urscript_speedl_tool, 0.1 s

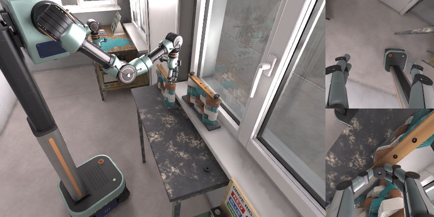R 55 581 999, -1 100 -1, 38 1 92, 22, tips 0 -22 146, 12 17 147, -12 17 147. L -478 607 1378, 0 100 0, 65 0 -76, 126, tips 0 75 145, 12 -74 147, -12 -74 147. Base. Camera 782, 0 62 78, 100 0 0

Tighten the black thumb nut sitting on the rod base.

speedl(in_tool([0.003, 0.002, -0.002, 0.00, 0.00, 0.00]), a=5) # right
rq_move(245) # right
set_thumb([0.000, 0.012, 0.005]) # right
set_index([0.000, -0.014, 0.006]) # right
set_middle([0.000, -0.011, 0.003]) # right
speedl(in_tool([0.000, 0.000, 0.000, 0.00, 0.00, 0.00]), a=5) # left
rq_move(0) # left
set_thumb([0.000, 0.000, 0.000]) # left
set_index([0.000, 0.000, 0.000]) # left
set_middle([0.000, 0.000, 0.000]) # left
set_base([0.000, 0.000, 0.00])
